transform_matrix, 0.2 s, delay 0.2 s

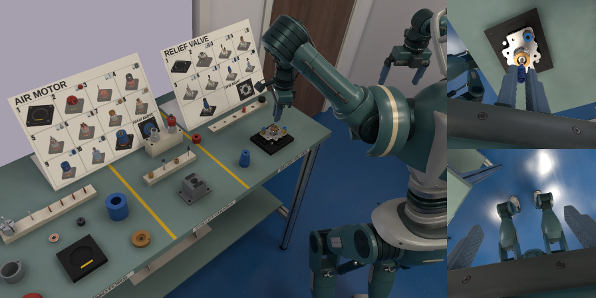R 352 -27 242, 0 0 -100, 0 -100 0, 110. L 342 375 119, 0 0 -100, 100 1 0, 13. Base. Camera -625 709 920, 71 -12 -70, -11 -99 5
right matrix: 1.000 -0.001 0.000 0.352 -0.001 -1.000 0.001 -0.027 0.000 -0.001 -1.000 0.242; gripper: 0.110
left matrix: -0.009 1.000 -0.001 0.342 1.000 0.009 0.002 0.375 0.002 -0.001 -1.000 0.119; gripper: 0.013
base: 0.000 0.000 0.000

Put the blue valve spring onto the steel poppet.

right matrix: 1.000 -0.001 0.000 0.351 -0.001 -1.000 0.001 -0.027 0.000 -0.001 -1.000 0.242
left matrix: -0.009 1.000 -0.002 0.343 1.000 0.009 0.002 0.376 0.002 -0.002 -1.000 0.114; gripper: 0.010
